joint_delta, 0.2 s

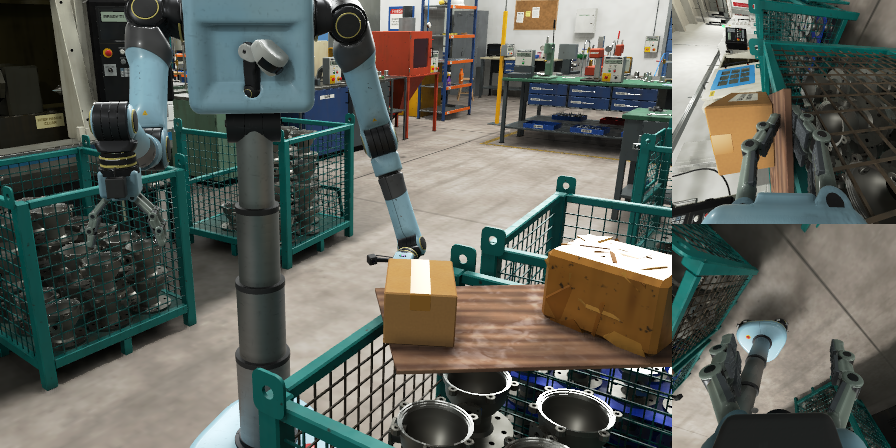R joints 29 0 86 0 -115 0, 514 -239 1101, 0 0 -100, 0 -100 0, 104. L joints -17 18 35 155 -69 -66, 227 337 839, 87 -44 -21, -19 9 -98, 10. Torso joints 703. Camera 1625 9 1489, -94 12 -31, 13 99 0

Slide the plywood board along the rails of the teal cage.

R501502499503501501500 L486479557469547507490
